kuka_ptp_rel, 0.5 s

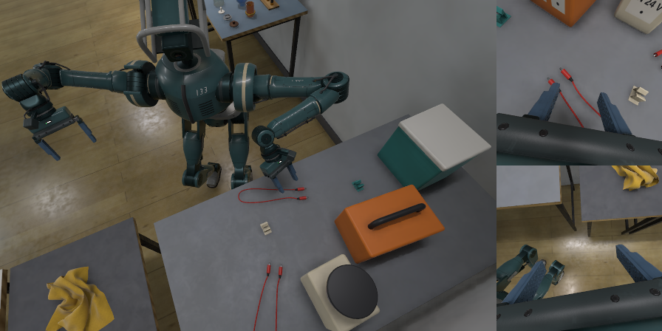R joints 146 73 -108 109 -62 93 1, 393 -309 1096, 33 27 -91, 64 -77 0, 110. L joints -26 104 30 138 -116 92 104, 379 395 916, 41 46 -79, 75 -66 0, 60. Torso joints 271. Base. Camera 761 347 1745, -47 -11 -88, -12 99 -6

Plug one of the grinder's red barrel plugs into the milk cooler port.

R: PTP_REL {A1 0.06, A2 0.02, A3 0.04, A4 0.01, A5 0.03, A6 0.06, A7 0.02}
L: PTP_REL {A1 -16.17, A2 15.95, A3 3.94, A4 -15.03, A5 15.65, A6 5.65, A7 37.81}
L: GRIP(24.7)
